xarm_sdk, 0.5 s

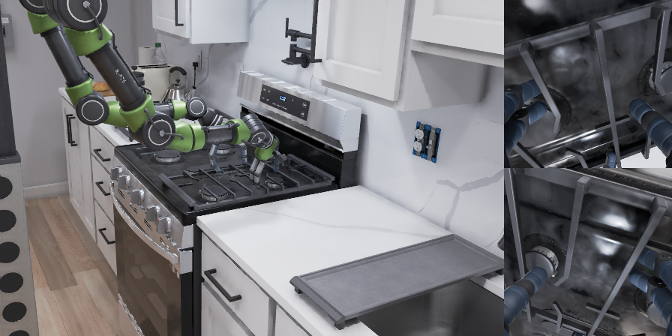R 714 -82 61, 19 27 -95, -92 -28 -26, 84, tips 0 -50 145, 12 54 147, -12 48 147. L 655 64 62, 18 -24 -95, 92 -31 25, 83, tips 0 50 146, 12 -52 146, -12 -48 147. Base. Camera -242 -1602 725, 48 81 -34, 87 -50 3
right.set_servo_cartesian([714.4, -82.2, 61.3, -164.4, 11.1, -69.9])
right.set_gripper_position(565)
right.move_thumb(0.0, -49.5, 145.1)
right.move_index(11.5, 54.3, 146.6)
right.move_middle(-11.5, 48.4, 146.6)
left.set_servo_cartesian([655.1, 64.1, 61.5, 165.1, 9.7, 68.9])
left.set_gripper_position(562)
left.move_thumb(0.0, 50.2, 145.6)
left.move_index(11.5, -52.2, 146.4)
left.move_middle(-11.5, -48.3, 146.6)
base.move(0.0, 0.0, 0.0)

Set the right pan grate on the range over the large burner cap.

right.set_servo_cartesian([715.1, -81.5, 74.5, -164.5, 11.1, -70.0])
right.set_gripper_position(546)
right.move_thumb(0.0, -49.8, 145.1)
right.move_index(11.5, 48.3, 146.6)
right.move_middle(-11.5, 48.1, 146.5)
left.set_servo_cartesian([656.3, 64.1, 76.6, 165.1, 9.7, 68.9])
left.set_gripper_position(549)
left.move_thumb(0.0, 50.7, 145.8)
left.move_index(11.5, -47.4, 146.3)
left.move_middle(-11.5, -48.1, 146.5)
